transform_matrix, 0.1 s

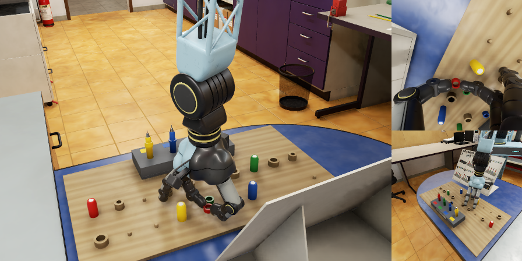R 550 -162 34, 2 -7 -100, 98 -20 4, 15, tips 0 -22 157, 30 100 174, 0 16 160, -30 100 174. Camera 254 378 566, 44 -75 -49, -87 -49 -3
matrix: 0.207 0.978 0.021 0.550 0.976 -0.205 -0.074 -0.162 -0.068 0.035 -0.997 0.034; gripper: 0.015; thumb: 0.000 -0.022 0.157; index: 0.030 0.100 0.174; middle: 0.000 0.016 0.160; ring: -0.030 0.100 0.174

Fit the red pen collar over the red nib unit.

matrix: 0.207 0.978 0.020 0.550 0.976 -0.205 -0.074 -0.162 -0.068 0.035 -0.997 0.038; gripper: 0.000; thumb: 0.000 -0.019 0.156; middle: 0.000 0.012 0.158; ring: -0.030 0.099 0.174
